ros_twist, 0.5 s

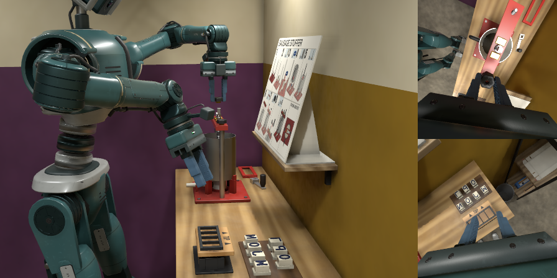R 392 -266 1026, 41 -9 -91, -23 -97 0, 40. L 387 253 1152, 0 -1 -100, 95 31 0, 27. Base. Camera 504 -1284 1326, -10 98 -20, 100 9 -1

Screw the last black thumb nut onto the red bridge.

right_twist: {linear: {x: 0.000, y: 0.000, z: 0.000}, angular: {x: 0.00, y: 0.00, z: 0.00}}
right_gripper: {position: 0.040}
left_twist: {linear: {x: -0.022, y: 0.197, z: -0.004}, angular: {x: 0.01, y: 0.01, z: 0.00}}
left_gripper: {position: 0.000}
cmd_vel: {linear: {x: 0.000, y: 0.000}, angular: {z: 0.000}}
